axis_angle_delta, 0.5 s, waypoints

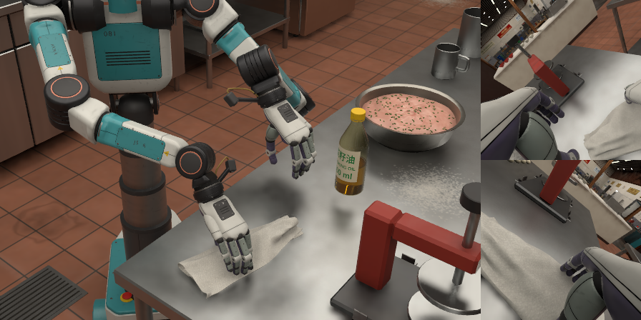R 593 222 14, 0 0 -100, 84 54 0, 87, tips 15 -3 121, 21 97 121, 4 99 122, -12 93 119, -28 92 103. L 503 344 175, -1 0 -100, -80 -60 0, 53, tips 15 -13 122, 21 -82 123, 4 -81 123, -13 -82 120, -28 -83 106. Camera 1591 122 914, -83 10 -55, 11 99 1

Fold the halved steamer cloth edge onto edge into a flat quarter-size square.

right position: 0.4 0.2 -0.6; rotation: -0.32 0.94 -0.12 0.8; gripper: 9.3; thumb: 0.0 -1.1 -0.1; index: 0.0 0.4 -0.1; middle: 0.0 1.1 -0.1; ring: 0.0 0.9 0.0; little: 0.0 0.7 -0.3
left position: 0.1 0.0 -0.1; rotation: -0.95 0.29 -0.04 0.7; thumb: 0.0 0.0 0.0; index: 0.0 0.0 0.0; middle: 0.0 0.0 0.0; ring: 0.0 0.0 0.0; little: 0.0 0.0 0.0
